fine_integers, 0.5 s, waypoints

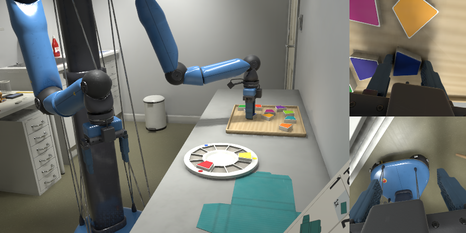R 438 -142 87, 0 0 -100, 0 -100 0, 94. L 293 581 26, 0 0 -100, 54 -84 0, 49. Camera 1193 -393 474, -80 51 -32, 55 83 -6
43848,-14192,8742,-31409,18,-6,9400,29301,58092,2585,30140,8833,-20,4934

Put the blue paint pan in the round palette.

43844,-14202,8768,-31407,275,-6,9400,29290,58214,2823,30115,8824,59,3534
